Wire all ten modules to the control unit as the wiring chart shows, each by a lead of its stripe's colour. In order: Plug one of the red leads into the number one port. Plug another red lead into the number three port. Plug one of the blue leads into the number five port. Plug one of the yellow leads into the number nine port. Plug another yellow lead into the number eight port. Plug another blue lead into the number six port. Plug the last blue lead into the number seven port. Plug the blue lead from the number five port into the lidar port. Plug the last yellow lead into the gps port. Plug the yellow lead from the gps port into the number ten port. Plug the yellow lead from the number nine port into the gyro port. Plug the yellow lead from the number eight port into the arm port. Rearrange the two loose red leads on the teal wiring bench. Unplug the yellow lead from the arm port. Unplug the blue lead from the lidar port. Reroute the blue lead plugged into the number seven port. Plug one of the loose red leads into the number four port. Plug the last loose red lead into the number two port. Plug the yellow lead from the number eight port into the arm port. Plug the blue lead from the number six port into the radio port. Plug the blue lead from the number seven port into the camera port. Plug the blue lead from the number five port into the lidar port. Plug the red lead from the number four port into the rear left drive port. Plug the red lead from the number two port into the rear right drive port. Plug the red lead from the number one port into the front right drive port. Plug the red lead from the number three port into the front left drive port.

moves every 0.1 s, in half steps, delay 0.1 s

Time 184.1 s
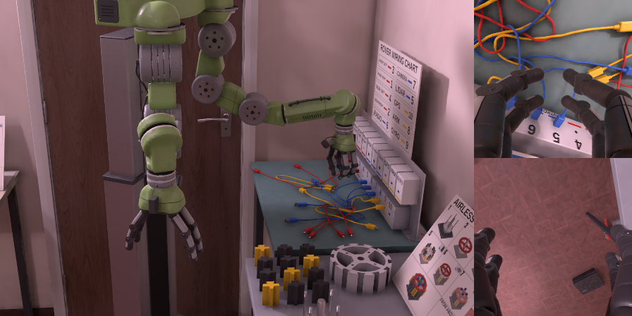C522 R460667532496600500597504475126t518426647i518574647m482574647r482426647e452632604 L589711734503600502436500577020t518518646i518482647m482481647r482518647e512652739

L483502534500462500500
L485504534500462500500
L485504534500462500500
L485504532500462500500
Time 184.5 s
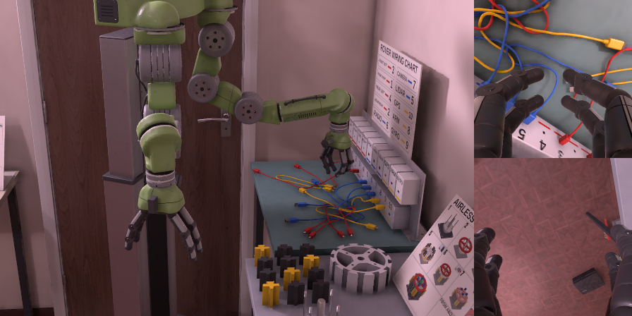C522 R459667532496600500597504475126t518426647i518574647m482574647r482426647e452632604 L585711741503600503417501556020t518518646i518482647m482481647r482518647e509652741

L483504530500464500500
L483504530500464500500
L483504532500462500500
L483504532498462500500
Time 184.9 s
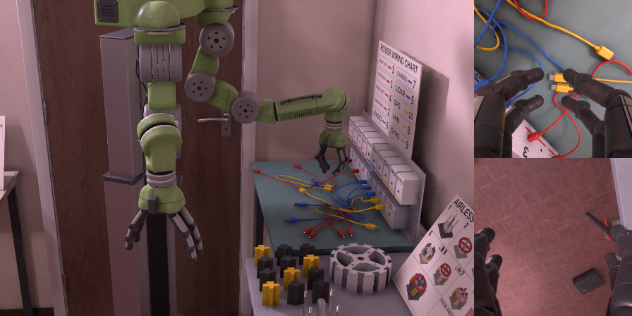C522 R459667532496600500597504475126t518426647i518574647m482574647r482426647e452632604 L580712746502600504405501531020t518518646i518482647m482481647r482518647e505651742

L483504532498462500500
L485502532500462500500
L485504532500462502500
L483504532500462500500
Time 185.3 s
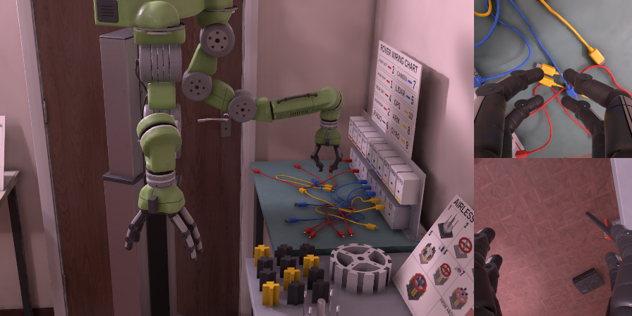C522 R459666532496600500597504475126t518426647i518574647m482574647r482426647e452632604 L577713751501600503400501507020t518518646i518482647m482481647r482518647e503651743

L483504532500462500500
L483506532500464500500
L485514530500464500500
L485526528500466500500
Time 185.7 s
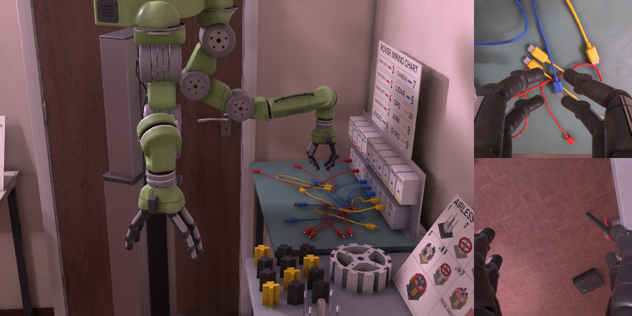C522 R459666532496600500597504475126t518426647i518574647m482574647r482426647e452632604 L572715757500600503403501476020t518518646i518482647m482481647r482518647e500651745

L488536522500474500500
L494540512
L498536504502496500500
L500526502
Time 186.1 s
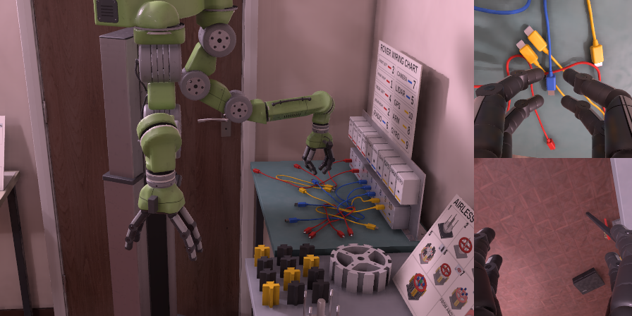C522 R459666532496600500597504475126t518426647i518574647m482574647r482426647e452632604 L570722760499600503408500461020t518518646i518482647m482481647r482518647e499653745

L498520502
L496516502
L498512502
L500506502
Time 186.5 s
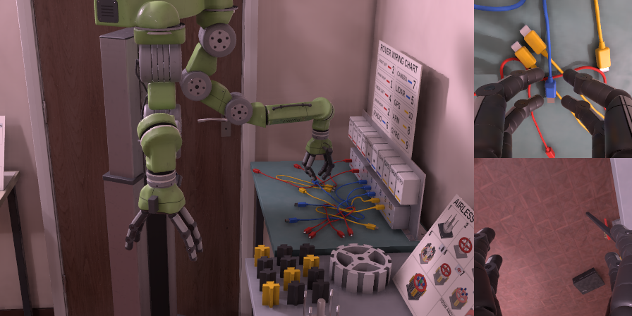C522 R459666532496600500597504475126t518426647i518574647m482574647r482426647e452632604 L570726760499600504408500461020t518518646i518482647m482481647r482518647e499654745

hold
L498502502
hold
hold
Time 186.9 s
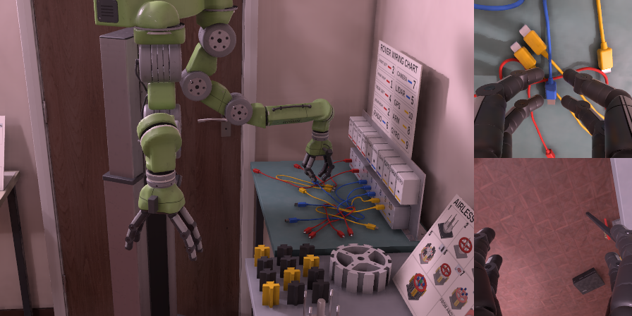C522 R459666532496600500597504475126t518426647i518574647m482574647r482426647e452632604 L570727760499600504408501461020t518518646i518482647m482481647r482518647e499654745

hold
L500500502498500500500
L500502502
L500504502498500500500
L500508500
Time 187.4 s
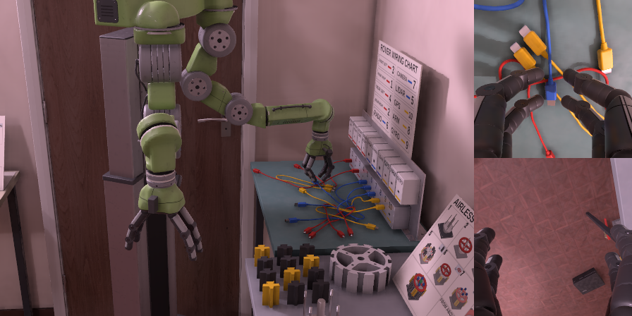C522 R459666532496600500597504475126t518426647i518574647m482574647r482426647e452632604 L570728760499600503408500461020t518518646i518482647m482481647r482518647e500654745

L502512500496500498500
L502514500496498498500
L502514502
L500514502498500498500
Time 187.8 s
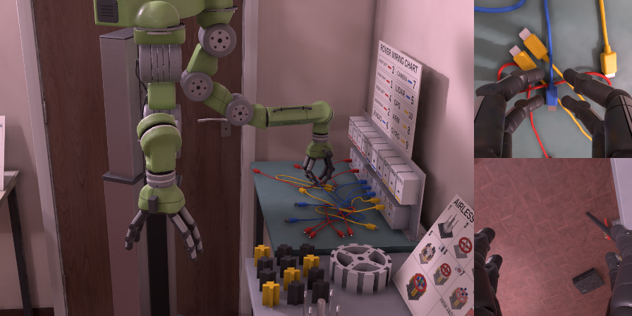C522 R459666532496600500597504475126t518426647i518574647m482574647r482426647e452632604 L571730759500600501408500460020t518518646i518482647m482481647r482518647e500655745

L500512502
L500510502
L498510502i500499500e502510500
L496510500
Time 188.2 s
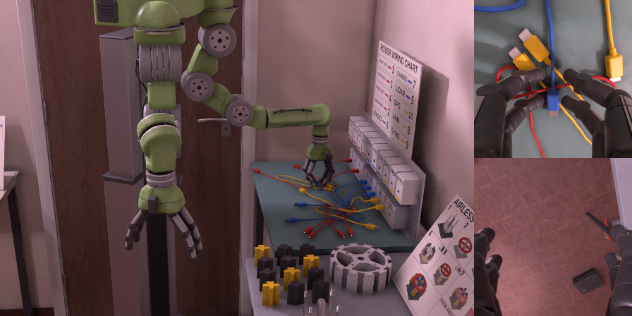C522 R459666532496600500597504475126t518426647i518574647m482574647r482426647e452632604 L572732759501600500408501460018t518518646i518484646m482481647r482518647e500656746

L496510500i500497501
L500506502i500495502
Li500496502
hold
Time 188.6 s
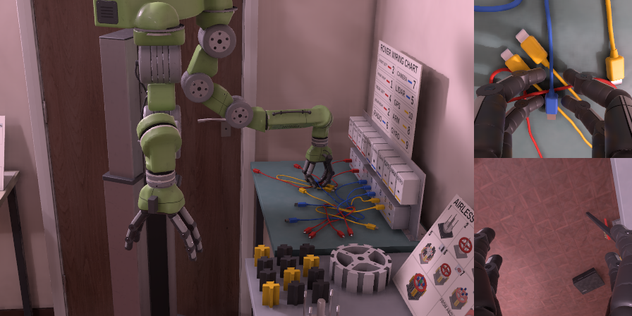C522 R459667532496600500597504475126t518426647i518574647m482574647r482426647e452632604 L571734759500600500408500460020t518518646i518482646m482481647r482518647e500657746

Li500498501
hold
Lt500497500i500503500m500503500r500497500
L500500502500498500500t500495500i500507499m500505500r500495500
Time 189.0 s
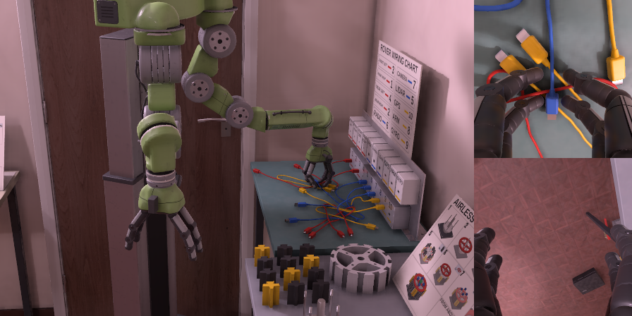C522 R459666532496600500597504475126t518426647i518574647m482574647r482426647e452632604 L571734759500600500408500460021t518518646i518481647m482481647r482518647e500657746

L500500502500496500500m500505500r500495500
L500500500t500499500i500503499m500501500r500499500
Lt500493497i500511495m500511495r500489495
Lt500486493i500522489m500522489r500477489
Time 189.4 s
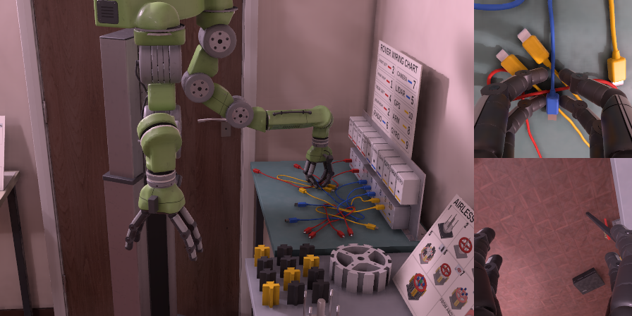C522 R459666532496600500597504475126t518426647i518574647m482574647r482426647e452632604 L572734759500600500409500459011t518514646i518487647m482485647r482515647e500657746

Lt500479489i500529483m500532482r500468482
L498494502t500482490i500525485m500532482r500467481
L498486502r500468482
L500474502t500483491i500524486m500531483
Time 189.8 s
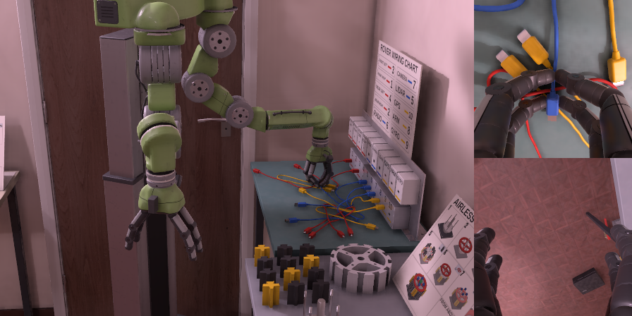C522 R459666532496600500597504475126t518426647i518574647m482574647r482426647e452632604 L571733759500600500409500459000t518508644i518495643m482487645r482513646e500657746

L500466502i500523487m500530484r500469483
L498470502t500484492i500522487r500470484
L496480502t500485492m500529485r500471484
Li500521488m500528486r500471485
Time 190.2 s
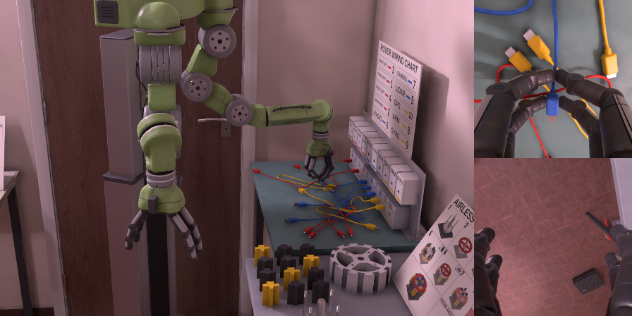C522 R459666532496600500597504475126t518426647i518574647m482574647r482426647e452632604 L571728759501600500409501459000t518508644i518495643m482487645r482513646e500655745

Lt500486493i500520489r500472486
L500500502m500527487r500473486
Li500519489m500526487
Lt500487494i500518491m500525488r500475488
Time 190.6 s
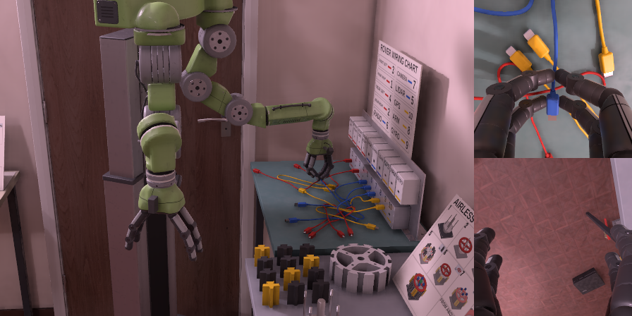C522 R459666532496600500597504475126t518426647i518574647m482574647r482426647e452632604 L571726759500600500409500459000t518508644i518495644m482487646r482513646e500655745

L500498500500502500500t500488494i500517491m500524489r500476488
L500496498500504500500t500489495i500516492m500523490r500476489
L498492496500508500500t500490495i500515492m500521490r500478490
L498488494500512500500i500513493m500520491r500479491
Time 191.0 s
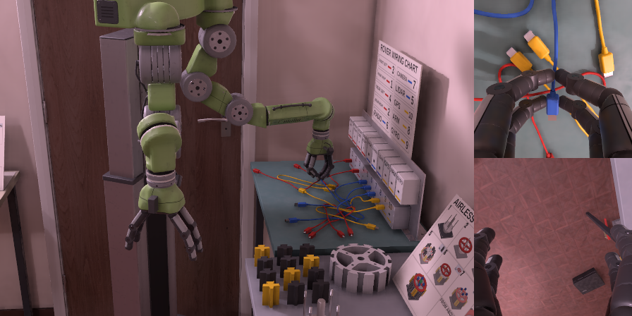C522 R459666532496600500597504475126t518426647i518574647m482574647r482426647e452632604 L572726758500600500408500461000t518508645i518495644m482487646r482513646e500655745

L500484490500518500500t500492496i500512494m500518492r500481492
L500482484500522502500t500492497i500511495m500517493r500482493
L500480480500526502500t500493497i500510495
L500478478502530500500i500509496m500516494r500483493
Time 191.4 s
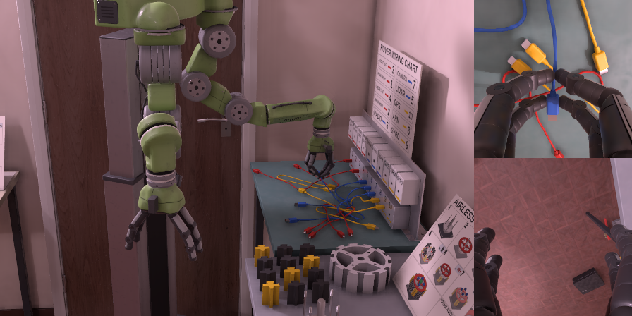C522 R459666532496600500597504475126t518426647i518574647m482574647r482426647e452632604 L572723756500600501403500474000t518509645i518494644m482487646r482514647e500653745

L500474476502534500500t500494498i500508497m500514495r500484494
L498472474500534500500t500496499i500506498m500513496r500486495
L499470472500536500500i500505498m500511496r500488496
L499470472500536500500t500498499i500503499m500510497r500490497
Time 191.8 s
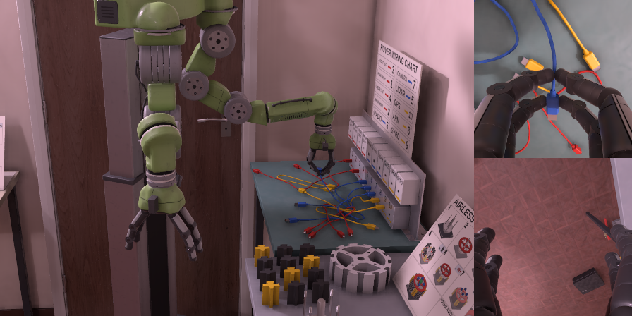C522 R459666532496600500597504475126t518426647i518574647m482574647r482426647e452632604 L572717751501600502400501498000t518509645i518494645m482486647r482513647e499652743

L499474472502536500500t500499499i500502499m500508497r500491497
L501474472502536500500i500501500m500507498r500493498
L505476472500536500500t500500501i500499500m500506498r500494498
L507478472500536500500m500505498
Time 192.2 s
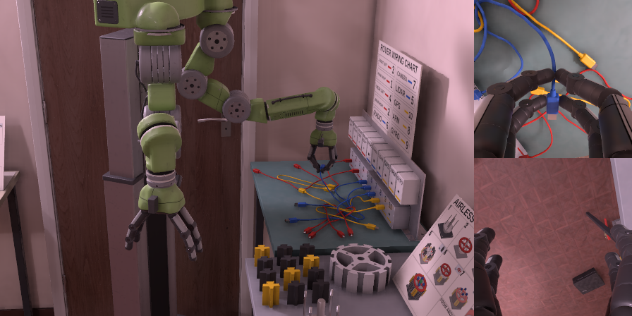C522 R459667532496600500597504475126t518426647i518574647m482574647r482426647e452632604 L573711746501600503403501525000t518509645i518494645m482486647r482514647e500651742

L509480472500536500500t500501501i500499501m500504499r500495499
L509482470500536500500m500505499
L511484470500536500500t500503500i500495501m500503499r500498499
L513484468500536500500i500496501r500497499
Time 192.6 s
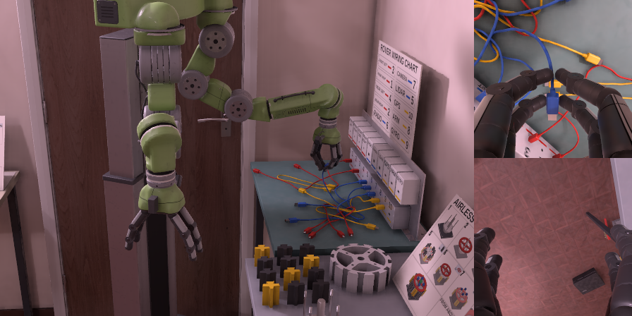C522 R459667532496600500597504475126t518426647i518574647m482574647r482426647e452632604 L576707740502600503413500550002t518510647i518492646m482486647r482514648e502650741

L515484468498536500500m500504499r500496498
L515484470498536498500
L515486470500536498500m500505499r500495498
L515486470500536498500m500505498r500495498e522504490
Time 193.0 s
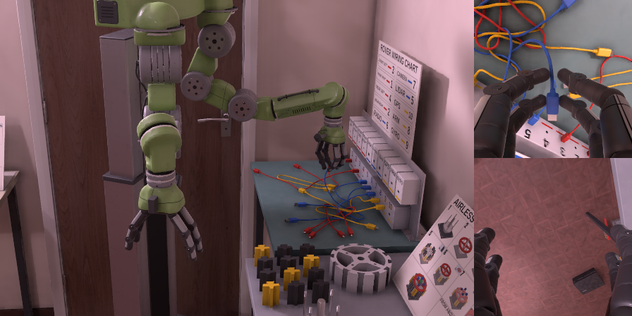C522 R459667532496600500597504475126t518426647i518574647m482574647r482426647e452632604 L581704733504600502430501571007t518512646i518489647m482485648r482514647e506649739

L515486470498536500500m500506498
L515486470498536500500r500494498
L515486470500536498500m500506498
L515488470500536498500m500507497r500493497
